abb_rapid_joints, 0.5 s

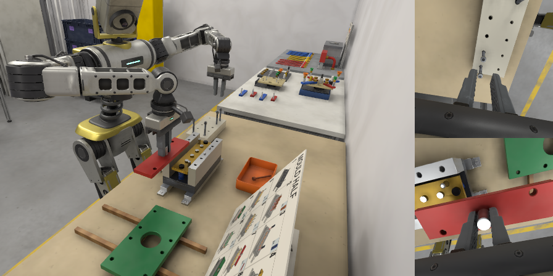R joints 108 53 -105 108 -80 87 49, 425 -232 1026, 0 0 -100, 7 -100 0, 19. L joints 125 69 -117 123 -77 89 143, 351 283 1046, 0 0 -100, -100 -3 0, 22. Torso joints 439. Base. Camera 832 -778 1436, -39 79 -47, 88 47 6
T_ROB_R: MoveAbsJ [107.9,53.2,-104.6,107.8,-79.8,86.8,49.1], vmax, fine, tool0;
T_ROB_R: g_MoveTo 19.3;
T_ROB_L: MoveAbsJ [124.9,69.4,-116.6,123.4,-76.9,89.2,142.8], vmax, fine, tool0;
T_ROB_L: g_MoveTo 22.4;
Set_torso [439.0];
Set_base [0.0,0.0,0.0];

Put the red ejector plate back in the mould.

T_ROB_R: MoveAbsJ [105.5,33.3,-102.6,99.9,-77.9,83.8,60.7], vmax, fine, tool0;
T_ROB_R: g_MoveTo 7.5;
T_ROB_L: MoveAbsJ [124.9,69.4,-116.6,123.5,-76.9,89.1,142.8], vmax, fine, tool0;
Set_base [-0.1,0.1,0.0];
